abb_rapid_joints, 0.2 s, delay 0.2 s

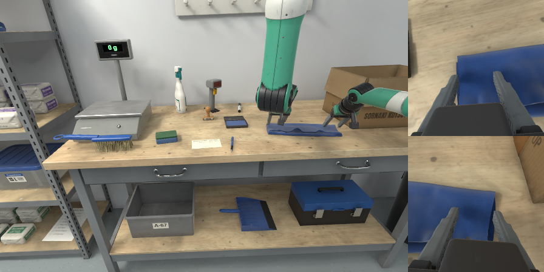R joints -25 -10 96 -19 -51 31, 347 -103 942, 64 2 -77, 3 -100 0, 52. L joints -17 -14 101 -15 -51 25, 337 148 943, 62 2 -78, 4 -100 0, 52. Torso joints 486. Base. Camera -640 283 1355, 87 19 -45, 20 -98 -4
T_ROB_R: MoveAbsJ [-25.4,-10.0,96.5,-19.1,-50.9,31.0], vmax, fine, tool0;
T_ROB_R: g_MoveTo 52.1;
T_ROB_L: MoveAbsJ [-17.1,-13.6,100.7,-15.1,-51.2,25.1], vmax, fine, tool0;
T_ROB_L: g_MoveTo 52.1;
Set_torso [485.6];
Set_base [0.0,0.0,0.0];

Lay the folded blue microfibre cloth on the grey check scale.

T_ROB_R: MoveAbsJ [-23.2,-6.6,90.1,-15.0,-51.2,27.4], vmax, fine, tool0;
T_ROB_R: g_MoveTo 42.1;
T_ROB_L: MoveAbsJ [-16.1,-9.9,94.1,-12.9,-52.1,23.5], vmax, fine, tool0;
T_ROB_L: g_MoveTo 42.1;
Set_base [-0.2,0.2,0.0];
